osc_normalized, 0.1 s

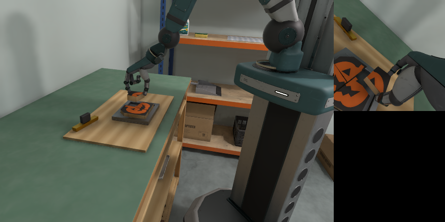R 422 -307 74, 2 2 -100, 71 -70 -1, 31, tips 15 15 125, 15 78 126, 7 44 63. Base. Camera 741 448 378, -47 -77 -42, -86 50 5

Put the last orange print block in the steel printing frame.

[-0.002, 0.005, -0.020, 0.006, -0.014, -0.011, 0.66, 0.000, 0.000, 0.000, 0.000, 0.000, 0.000, 0.000, 0.000, 0.000, 0.000, 0.000, 0.000]
